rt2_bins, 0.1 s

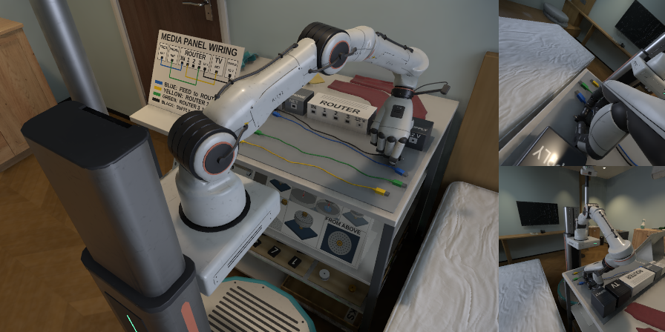R 616 -259 3, 0 -1 -100, -99 -14 0, 0, tips 25 51 154, 26 82 156, 9 62 93, -14 58 83, -30 58 75. Base. Camera -373 -469 797, 59 48 -65, 58 -81 -8

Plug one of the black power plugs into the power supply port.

0 128 128 129 128 128 128 255 128 128 128 128 128 128 128 128 128 128 128 128 128 128 128 128 128 128
